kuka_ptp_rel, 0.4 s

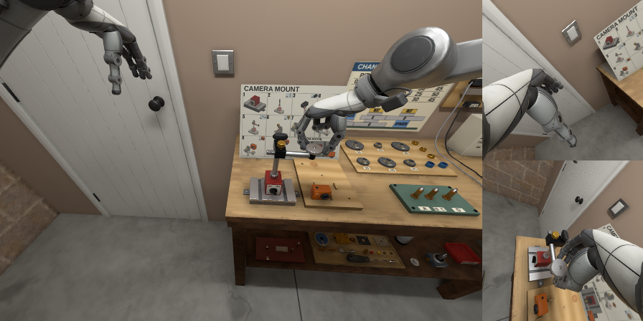R joints 137 76 -137 114 -40 31 152, 525 -164 218, -1 0 -100, 58 81 -1, 36, tips 14 23 134, 26 76 135, 7 76 135, -11 46 60. L joints 75 68 -24 119 80 -110 58, 585 291 354, 0 0 -100, -100 0 0, 104, tips 9 10 133, 25 -112 135, 7 -113 135, -11 -113 131. Torso joints 646. Base. Camera 140 4 485, 77 4 -64, 5 -100 0

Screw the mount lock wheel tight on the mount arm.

R: PTP_REL {A1 -2.81, A2 1.15, A3 3.16, A4 -0.76, A5 0.39, A6 1.83, A7 -4.01}
R: GRIP(39.0)
R: SET_thumb({thumb_x -0.4, thumb_y -2.3, thumb_z 0.0})
R: SET_index({index_x 0.0, index_y 3.3, index_z 0.0})
R: SET_middle({middle_x 0.0, middle_y 3.8, middle_z 0.0})
L: PTP_REL {A1 0.11, A2 -0.12, A3 -0.13, A4 -0.08, A5 -0.08, A6 -0.04, A7 0.02}
